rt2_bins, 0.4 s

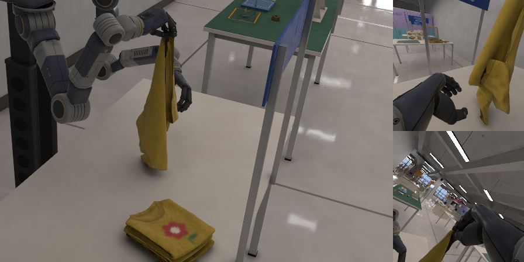R 481 -95 506, 27 69 -67, 24 62 74, 0, tips 13 38 125, 21 49 125, 4 49 126, -12 47 122, -28 49 109. L 456 59 180, -1 -69 -72, -97 17 -15, 40, tips 15 -20 124, 21 -75 126, 4 -75 126, -12 -77 122, -27 -79 109. Base. Camera 1116 -1482 1051, -29 82 -50, 91 39 11

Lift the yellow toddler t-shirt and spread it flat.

0 127 129 128 128 129 74 255 128 128 128 128 128 128 128 128 128 128 128 128 128 128 128 124 126 121 117 135 134 139 128 128 128 128 128 128 128 128 128 128 128 128 128 128 128 128 128 128
